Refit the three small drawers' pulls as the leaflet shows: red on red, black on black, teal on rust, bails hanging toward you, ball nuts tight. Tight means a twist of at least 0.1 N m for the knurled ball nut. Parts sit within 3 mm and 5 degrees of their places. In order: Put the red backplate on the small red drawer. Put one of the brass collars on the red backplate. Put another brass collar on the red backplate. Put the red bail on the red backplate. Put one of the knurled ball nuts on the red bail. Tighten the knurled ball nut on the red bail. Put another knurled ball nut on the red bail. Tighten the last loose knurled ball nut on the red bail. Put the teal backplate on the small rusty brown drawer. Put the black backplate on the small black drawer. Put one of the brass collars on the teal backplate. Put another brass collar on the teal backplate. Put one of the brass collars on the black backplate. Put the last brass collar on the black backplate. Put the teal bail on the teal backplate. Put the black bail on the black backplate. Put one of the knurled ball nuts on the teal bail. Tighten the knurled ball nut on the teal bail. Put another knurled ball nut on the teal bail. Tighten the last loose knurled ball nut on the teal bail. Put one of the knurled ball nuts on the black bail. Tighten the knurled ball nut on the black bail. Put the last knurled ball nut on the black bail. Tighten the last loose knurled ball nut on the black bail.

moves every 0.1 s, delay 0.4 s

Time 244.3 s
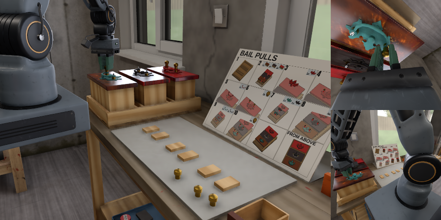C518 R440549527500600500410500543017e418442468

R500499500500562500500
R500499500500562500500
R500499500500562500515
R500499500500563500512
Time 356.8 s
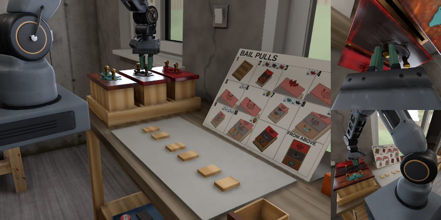C518 R478549526500600500405500530017e436450472

R500500500500562500500
R500500500500563500500
R500500500500562500500
R500500500500562500500
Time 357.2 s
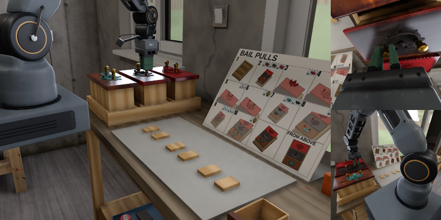C518 R478550526500600500464500593017e436450472

R501500500500562500515
R501500500500562500512
R500500500500554500500
R500500500500512500500
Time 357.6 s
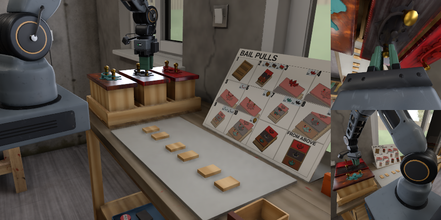C518 R478550527500600500551500586017e436450472

R500500500500467500500
R500500500500443500500
R500500500500438500500
R500500500500437500500
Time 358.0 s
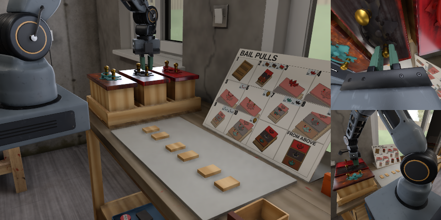C518 R479550527500600500598500518019e436450472

R500500500500438500500
R500500499500437500500
R500500499500438500500
R500500500500438500500
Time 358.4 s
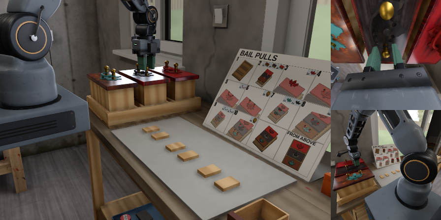C518 R479550527500600500568500574029e436450472

R500500501500438500500
R500500500500437500500
R500500500500438500500
R500500499500437500500
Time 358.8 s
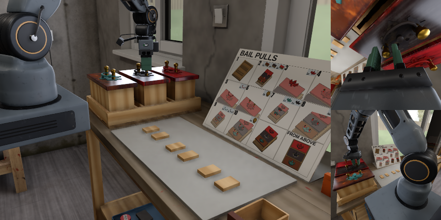C518 R479550526500600500485500599029e436450472

R500500500500438500500
R500500500500438500500
R500500500500438500500
R500500500500438500500
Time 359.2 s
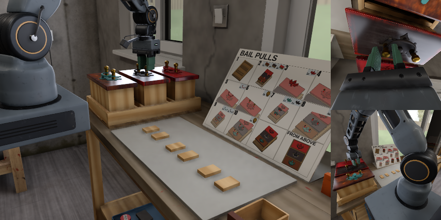C518 R478550526500600500413500550029e436450472

R500500500500438499500
R500500500500438499500
R500500500500438500500
R500500500500438500500
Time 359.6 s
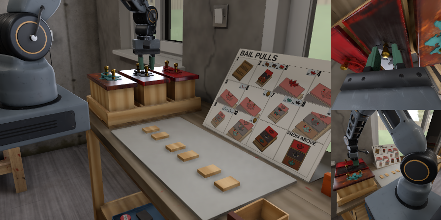C518 R478550526500600500407500463029e436450472

R500500500500439500471
R500499500500438500500
R500499500500442500500
R500500500500462500500
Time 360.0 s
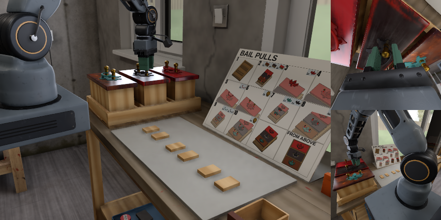C518 R478550527500600500472500404029e436450472

hold
R500500500500498500500
hold
hold
